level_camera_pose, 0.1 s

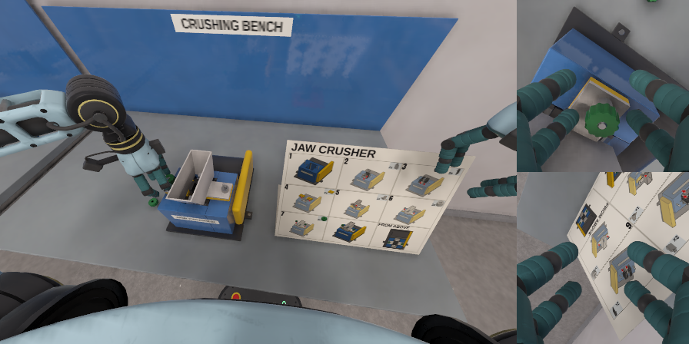R 355 236 174, 1 100 0, -42 0 91, 36, tips 19 -26 131, 19 26 131, -19 26 131, -19 -26 131. L -253 370 252, 0 100 1, -45 -1 89, 40, tips 19 28 131, 19 -28 131, -19 -28 131, -19 28 131. Camera 550, 0 79 61, 100 0 0
R589559294501600500458500591036t500500500i500500500m500500500r500500500 L437593313500600501455499589040t500500500i500500500m500500500r500500500

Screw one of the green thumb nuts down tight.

R589559294501600500458500591037t500500501r500501500 L437592312500600500445500584039
